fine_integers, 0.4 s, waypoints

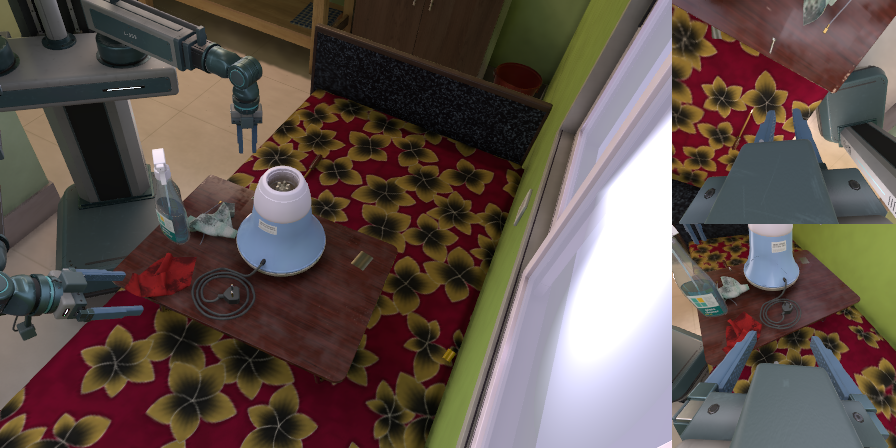R 842 124 402, -24 75 -62, 96 30 -1, 80. L 373 452 311, 3 -2 -100, -15 -99 1, 25. Camera 1436 264 1245, -60 28 -75, 31 94 10
84177,12372,40159,-13850,-18695,-6621,8000,37275,45249,31141,31183,-2364,409,2463

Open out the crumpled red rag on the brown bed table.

84175,12371,40185,-13855,-18706,-6618,8000,43913,31504,31080,31344,2000,-70,2463
